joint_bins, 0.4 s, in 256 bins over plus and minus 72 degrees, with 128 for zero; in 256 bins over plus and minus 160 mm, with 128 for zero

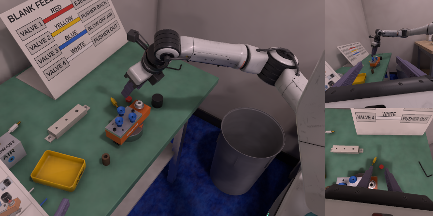R joints 87 42 -77 86 -113 82 47, 640 -253 943, 46 -3 -89, -8 -100 -1, 44. L joints -3 48 11 133 112 -50 135, 395 123 1045, 39 -92 -7, -92 -39 -3, 128. Torso joints 298. Camera 200 251 1602, 36 -57 -74, -80 -60 7

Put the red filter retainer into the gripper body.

124 122 126 112 125 122 123 88 128 128 128 128 128 128 128 255 128
